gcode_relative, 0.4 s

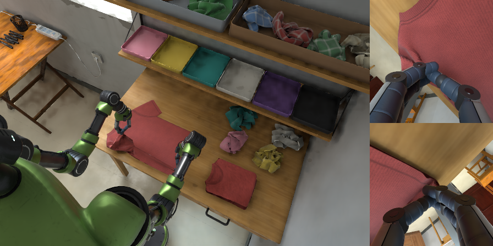R 447 -165 810, -59 0 -81, -56 -71 41, 0, tips 0 2 143, 12 -4 144, -12 4 148. L 481 206 842, -41 0 -91, 67 -67 -31, 0, tips 0 1 145, 12 2 145, -12 -7 148. Base. Camera 79 -384 2017, 45 22 -86, 46 -89 1

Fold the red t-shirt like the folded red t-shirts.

T1 G91 G1 X11.2 Y1.2 Z-11.6 A0.0 B6.3 C0.1 S0.0
T2 G91 G1 X33.0 Y0.1 Z-29.0 A-0.1 B7.8 C-0.1 S0.0
